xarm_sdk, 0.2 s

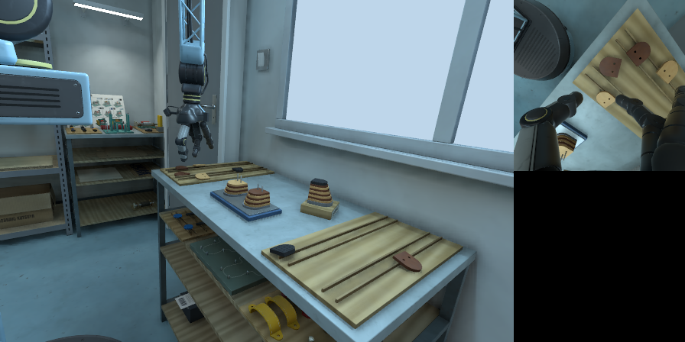R 502 288 105, -2 1 -100, 75 66 -1, 58, tips 0 -41 176, 30 124 157, 0 40 178, -30 125 157. Base. Camera 134 -631 307, 57 78 -25, 81 -58 7
arm.set_servo_cartesian([501.8, 288.2, 105.1, -179.6, -1.4, 131.2])
arm.set_gripper_position(322)
arm.move_thumb(0.0, -41.4, 176.1)
arm.move_index(30.3, 124.2, 157.3)
arm.move_middle(0.0, 39.5, 177.8)
arm.move_ring(-30.3, 124.9, 156.8)
base.move(0.0, 0.0, 0.0)

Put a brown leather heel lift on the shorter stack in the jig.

arm.set_servo_cartesian([494.5, 321.2, 88.6, -180.2, -0.3, 127.1])
arm.set_gripper_position(324)
arm.move_thumb(0.0, -42.1, 176.1)
arm.move_index(30.3, 123.9, 157.6)
arm.move_middle(0.0, 39.7, 177.7)
arm.move_ring(-30.3, 124.9, 157.0)
